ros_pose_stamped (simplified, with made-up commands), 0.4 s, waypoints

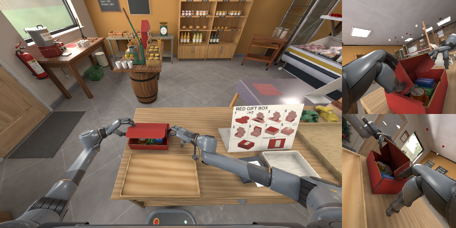R 511 -28 906, 28 37 -88, 54 70 47, 96, tips 17 -13 122, 28 96 126, 6 107 125, -18 107 121. L 553 246 951, 19 -78 -59, -57 40 -71, 45, tips 16 -17 123, 26 -79 125, 6 -77 124, -15 -72 121. Base. Head 0 46. Camera 131 0 1521, 70 0 -72, 0 -100 0
right_pose: {position: {x: 0.5107, y: -0.0280, z: 0.9064}, orientation: {x: 0.311, y: 0.919, z: 0.229, w: 0.077}}
right_gripper: {position: 0.0960}
right_thumb: {thumb_x: 0.0172, thumb_y: -0.0126, thumb_z: 0.1220}
right_index: {index_x: 0.0280, index_y: 0.0962, index_z: 0.1264}
right_middle: {middle_x: 0.0056, middle_y: 0.1069, middle_z: 0.1246}
right_ring: {ring_x: -0.0180, ring_y: 0.1069, ring_z: 0.1209}
left_pose: {position: {x: 0.5531, y: 0.2456, z: 0.9513}, orientation: {x: 0.314, y: -0.836, z: 0.447, w: 0.055}}
left_gripper: {position: 0.0448}
left_thumb: {thumb_x: 0.0160, thumb_y: -0.0168, thumb_z: 0.1230}
left_index: {index_x: 0.0265, index_y: -0.0793, index_z: 0.1247}
left_middle: {middle_x: 0.0056, middle_y: -0.0770, middle_z: 0.1241}
left_ring: {ring_x: -0.0149, ring_y: -0.0723, ring_z: 0.1209}
base: {forward: 0.0000, left: 0.0000, turn_left: 0.000}
head: {pan: -0.001, tilt: 0.801}

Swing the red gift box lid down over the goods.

right_pose: {position: {x: 0.5091, y: -0.0277, z: 0.9028}, orientation: {x: 0.308, y: 0.923, z: 0.221, w: 0.073}}
right_thumb: {thumb_x: 0.0173, thumb_y: -0.0126, thumb_z: 0.1221}
right_index: {index_x: 0.0296, index_y: 0.1119, index_z: 0.1205}
right_middle: {middle_x: 0.0056, middle_y: 0.1071, middle_z: 0.1245}
right_ring: {ring_x: -0.0176, ring_y: 0.1071, ring_z: 0.1209}
left_pose: {position: {x: 0.5507, y: 0.2456, z: 0.9463}, orientation: {x: 0.303, y: -0.836, z: 0.455, w: 0.035}}
left_gripper: {position: 0.0437}
left_thumb: {thumb_x: 0.0165, thumb_y: -0.0163, thumb_z: 0.1231}
left_index: {index_x: 0.0265, index_y: -0.0765, index_z: 0.1245}
left_middle: {middle_x: 0.0056, middle_y: -0.0766, middle_z: 0.1241}
left_ring: {ring_x: -0.0151, ring_y: -0.0727, ring_z: 0.1209}
